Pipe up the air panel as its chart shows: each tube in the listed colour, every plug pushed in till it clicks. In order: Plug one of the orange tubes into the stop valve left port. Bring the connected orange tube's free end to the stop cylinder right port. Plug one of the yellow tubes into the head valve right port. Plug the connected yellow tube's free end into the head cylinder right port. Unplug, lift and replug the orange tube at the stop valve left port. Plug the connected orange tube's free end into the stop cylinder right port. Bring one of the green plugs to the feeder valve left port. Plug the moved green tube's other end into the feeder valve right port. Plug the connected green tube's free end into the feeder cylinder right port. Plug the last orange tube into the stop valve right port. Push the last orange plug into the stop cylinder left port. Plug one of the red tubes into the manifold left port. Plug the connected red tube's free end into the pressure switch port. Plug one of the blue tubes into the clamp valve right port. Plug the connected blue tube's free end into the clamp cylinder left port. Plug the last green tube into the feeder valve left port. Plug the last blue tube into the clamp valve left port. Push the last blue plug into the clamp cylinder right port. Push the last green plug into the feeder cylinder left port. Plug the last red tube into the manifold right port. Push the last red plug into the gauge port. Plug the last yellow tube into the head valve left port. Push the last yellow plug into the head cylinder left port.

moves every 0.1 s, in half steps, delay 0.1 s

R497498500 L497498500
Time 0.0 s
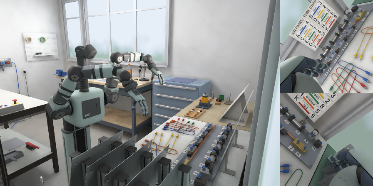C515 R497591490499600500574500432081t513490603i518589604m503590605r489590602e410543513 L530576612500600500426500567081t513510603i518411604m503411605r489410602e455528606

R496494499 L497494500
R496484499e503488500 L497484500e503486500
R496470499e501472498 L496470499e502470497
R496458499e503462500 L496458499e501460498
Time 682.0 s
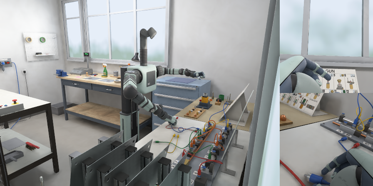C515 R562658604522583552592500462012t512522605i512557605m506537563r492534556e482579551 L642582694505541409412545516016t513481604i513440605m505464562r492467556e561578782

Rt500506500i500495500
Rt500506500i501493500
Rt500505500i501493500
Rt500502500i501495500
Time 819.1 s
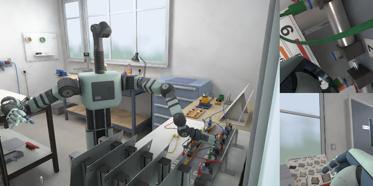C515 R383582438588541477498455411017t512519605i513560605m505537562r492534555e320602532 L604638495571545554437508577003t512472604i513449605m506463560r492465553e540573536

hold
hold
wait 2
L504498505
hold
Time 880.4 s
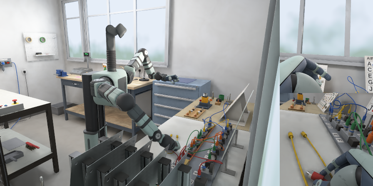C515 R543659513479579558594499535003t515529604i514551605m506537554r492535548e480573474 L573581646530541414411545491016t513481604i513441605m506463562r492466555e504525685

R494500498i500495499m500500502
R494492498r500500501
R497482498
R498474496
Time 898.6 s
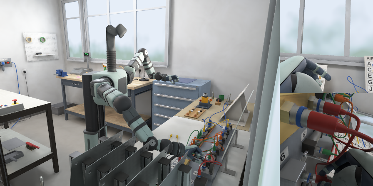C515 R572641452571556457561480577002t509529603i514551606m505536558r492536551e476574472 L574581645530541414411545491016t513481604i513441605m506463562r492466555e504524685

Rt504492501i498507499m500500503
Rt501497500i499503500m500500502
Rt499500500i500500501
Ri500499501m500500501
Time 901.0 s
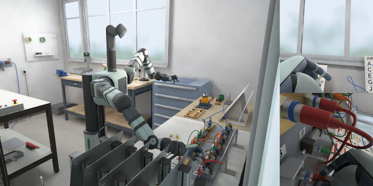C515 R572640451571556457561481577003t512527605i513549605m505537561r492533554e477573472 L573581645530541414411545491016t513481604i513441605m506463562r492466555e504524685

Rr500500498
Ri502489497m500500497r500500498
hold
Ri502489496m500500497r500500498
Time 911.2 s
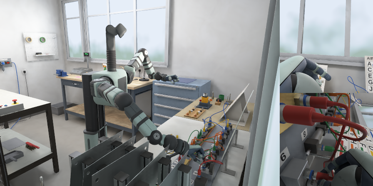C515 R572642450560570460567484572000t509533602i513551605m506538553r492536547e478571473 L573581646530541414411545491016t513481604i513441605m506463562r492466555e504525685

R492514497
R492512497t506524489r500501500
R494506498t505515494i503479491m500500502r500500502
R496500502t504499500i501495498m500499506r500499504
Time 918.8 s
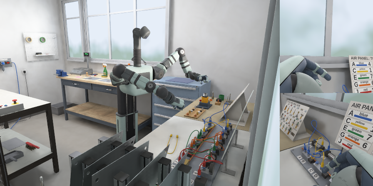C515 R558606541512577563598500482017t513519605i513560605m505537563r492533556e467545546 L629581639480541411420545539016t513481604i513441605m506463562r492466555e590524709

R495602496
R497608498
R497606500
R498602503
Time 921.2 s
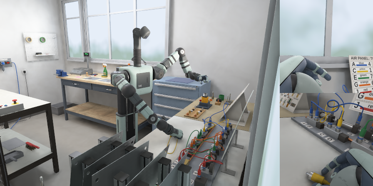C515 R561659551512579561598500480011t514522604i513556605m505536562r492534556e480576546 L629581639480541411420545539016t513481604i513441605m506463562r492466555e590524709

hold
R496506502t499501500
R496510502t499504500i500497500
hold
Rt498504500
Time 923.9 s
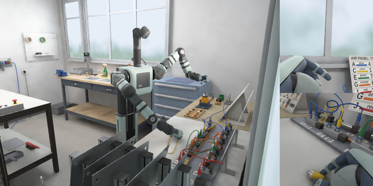C515 R561659551513578560598499480002t515530604i514551605m505538553r492535548e480577546 L629581639480541411420545539016t513481604i513441605m506463562r492466555e590525709

R493498502r500501499
hold
R496494502
R497492500t500506498i501493498m500500501r500500501
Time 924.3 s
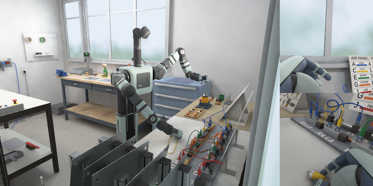C515 R561659552513579561598500480002t514530604i513551605m505538553r492536547e480576546 L630581639480541411420545539016t513481604i513441605m506463562r492466555e590524709

R497488500t500504499i500495499m500500502r500499502
R497486500m500499503r500499503
Rt500505499m500499503
Rr500499502
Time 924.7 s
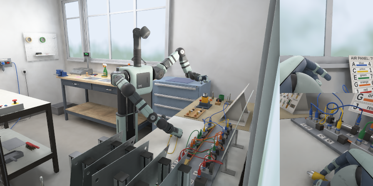C515 R561657552513579560598500480003t514529605i513551606m505537555r492535549e479574545 L629581639480541411420545539016t513481604i513441605m506463562r492466555e590524709

R497498500
hold
R497494500
R496480502
R495464504
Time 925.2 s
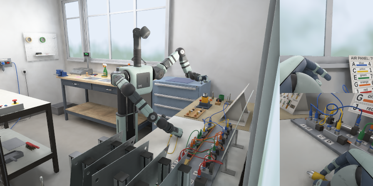C515 R561655552513579561598500480003t514529605i513552606m505537556r492535550e479573545 L629581639480541411420545539016t513481604i513441605m506463562r492466555e590524709

R496438505e482458494
R496418509498500499500
R498406516493500492500
R501402526489500484500
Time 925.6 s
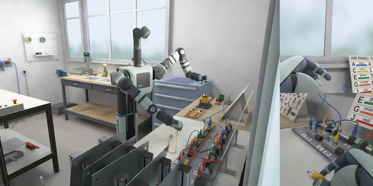C515 R561641553514579559598498480003t514529605i513552606m505537556r492535550e475564544 L629581639480541411420545539016t513481604i513441605m506463562r492466555e590524709

R505404534485500476500
R508410539482500471500
R510414543480500467500
R510414546480500467500e468472503
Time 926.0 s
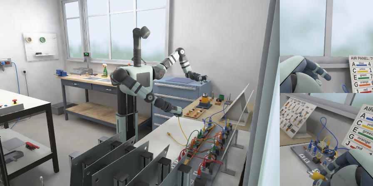C515 R564619561532582548595474481003t514529605i513552606m505537556r492535550e465548545 L629581639480541411420545539016t513481604i513441605m506463562r492466555e590524709

R510414546480502467500
R510416546480502467500
R512416544480500467500
R512416544479500469500
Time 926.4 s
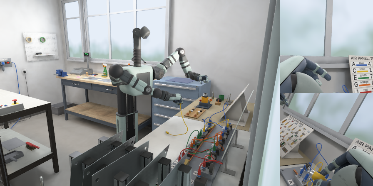C515 R567600571552578534585449486003t514529605i513552606m505537556r492535550e460543546 L629581639480541411420545539016t513481604i513441605m506463562r492466555e590525709

R514416544480502467500
R514416544480502467500
R514416541480502467500
R516416538478500466500
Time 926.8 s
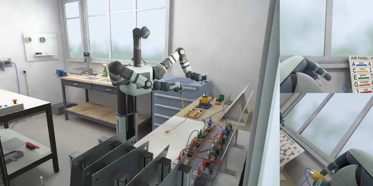C515 R571584578568569523572431494003t514529605i513552606m505537556r492535550e460540547 L629581639480541411420545539016t513481604i513441605m506463562r492466555e590525709

R519416537478500466500e519494505
R520418536480502467500e524492505
R521430531482502471500e531496506
R523446523484502478500e531498506
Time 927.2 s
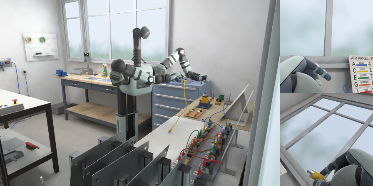C515 R577566586584554512553416506003t514529605i513551606m505537556r492535550e464537549 L629581639480541411420545539016t513481604i513441605m506463562r492466555e590525709

R524484508480502493500
R521518496477502507500
R517542488472504517500
R514550485468504519500
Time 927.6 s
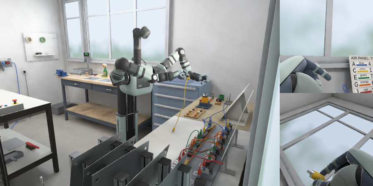C515 R583565587585553503552417519003t514529605i513551606m505537556r492535550e470535551 L630581639480541411420545539016t513481604i513441605m506463562r492466555e590524709

R512552484467504520500
R512554484469506521500
R511556486469506521500
R511554486467506520500
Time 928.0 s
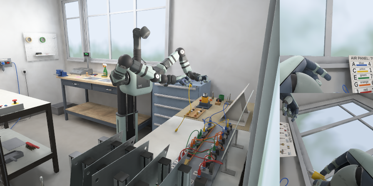C515 R586577583575564486565432535003t514529605i513551606m505537556r492535550e475531555 L629581639480541411420545539016t513481604i513441605m506463562r492466555e590524709

R512554484467506520500
R512554484467504520500
R511556486469504521500
R513556487469506521500e548498529
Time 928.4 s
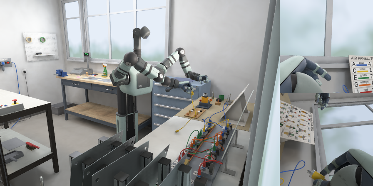C515 R589590578564569466575454547003t514529605i513551606m505537556r492535550e483527560 L629581639480541411420545539016t513481604i513441605m506463562r492466555e590524709

R514556485467506520500
R513556487467506520500
R511556486467506520500
R511556486469504521500t501506498i501494498
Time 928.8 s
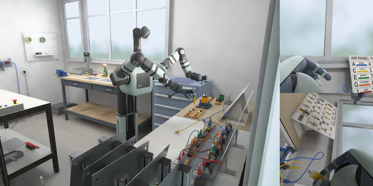C515 R592604574550567445583482553003t514529605i513551606m505537556r492535550e497527570 L630581639480541411420545539016t513481604i513441605m506463562r492466555e590524709

R512560484473504519500
R513566483477504513500i501495498
R517580478487502507500t500505499e546562505
R518588473e539576492
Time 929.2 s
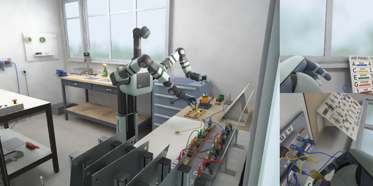C515 R596619569541562433585500552002t515529605i513552605m505537556r492535550e507536574 L630581639480541411420545539016t513481604i513441605m506463562r492466555e590524709

R516586472i501494499e532576491
R514574478e525570494
R510552487
R503532492
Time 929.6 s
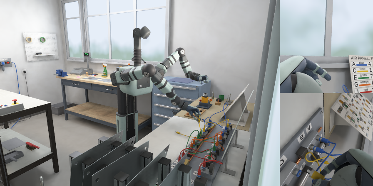C515 R599635564541562433585500552003t515529605i513551606m505537556r492535550e512547573 L630581639480541411420545539016t513481604i513441605m506463562r492466555e590524709

R500514497i500495498
hold
hold
hold
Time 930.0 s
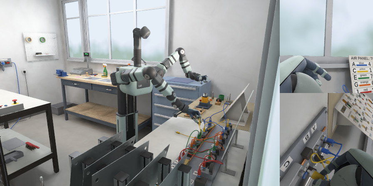C515 R600638564541562433585500552003t515529605i513551605m505537556r492535550e513552573 L629581639480541411420545539016t513481604i513441605m506463562r492466555e590524709

hold
hold
hold
R496496499
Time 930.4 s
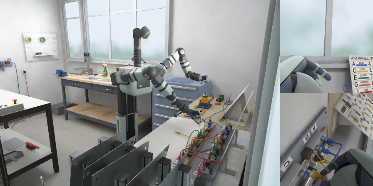C515 R600638564541562433585500552003t515529605i513551605m505537556r492535550e513552573 L629581639480541411420545539016t513481604i513441605m506463562r492466555e590524709

hold
hold
hold
hold
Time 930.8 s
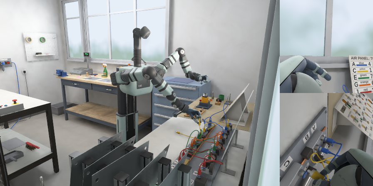C515 R600637564541562433585500552003t515529605i513551605m505537556r492535550e513551573 L629581639480541411420545539016t513481604i513441605m506463562r492466555e590524709

hold
hold
hold
hold
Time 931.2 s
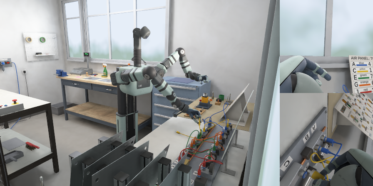C515 R600637564541562433585500552003t515529605i513551605m505537556r492535550e513551573 L629581639480541411420545539016t513481604i513441605m506463562r492466555e590524709

hold
R508502493497502500500
R521506483495502504500
R531508476494500505500
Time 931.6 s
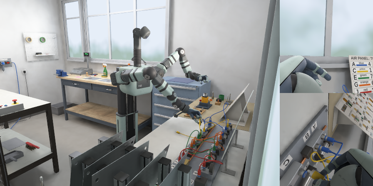C515 R601638563540561432585501552003t515529605i513551605m505537556r492535550e514552573 L629581639480541411420545539016t513481604i513441605m506463562r492466555e590524709

R536506472494500505500e515542507
R529504479494500505500t498506498i501495499m500500501e509536504
R518500483494500505500e506526505
hold
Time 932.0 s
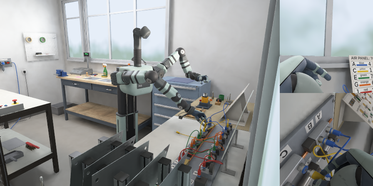C515 R609640557538559429585508552002t514529605i513552605m505537557r492535550e516559575 L630581639480541411420545539016t513481604i513441605m506463562r492466555e590524709

hold
R497498500498500499500
hold
hold
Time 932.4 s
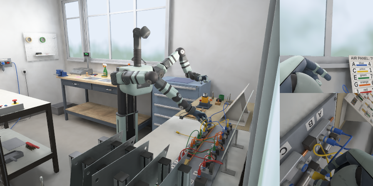C515 R609639557537558428585509552002t514529605i513552606m505537557r492535550e517560575 L629581639480541411420545539016t513481604i513441605m506463562r492466555e590524709

R497502500506500495500
R498504503510500490500
R497506500
R496506499
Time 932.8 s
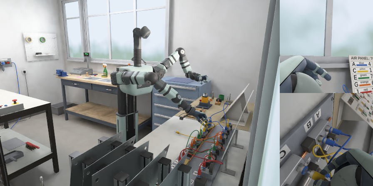C515 R609640557540560431585503552002t514529605i513552606m505537557r492535550e516561574 L629581639480541411420545539016t513481604i513441605m506463562r492466555e590524709

R497504500
R497504500
hold
hold
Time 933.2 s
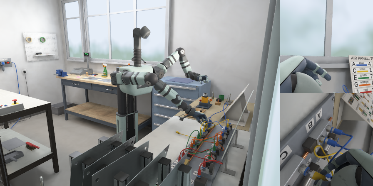C515 R610641557540560431585503552002t513530604i513552606m505537557r492535550e516563574 L629581639480541411420545539016t513481604i513441605m506463562r492466555e590524709

Rt500506498i501493498
Rt500507498i501492498m500500499
Rt500508498i501491498m500500498r500501499
Rt501511496i502488496
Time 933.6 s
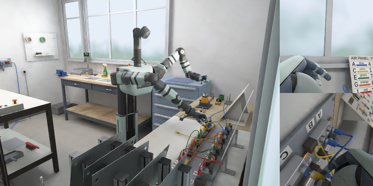C515 R610642557540560431585503552002t512530604i513552606m505537557r492535550e516563574 L629581639480541411420545539016t513481604i513441605m506463562r492466555e590524709

R494502501t503520492i504479491
R493502502t504529486i506471485m500501499r500500499
Rm500501498r500500498
hold
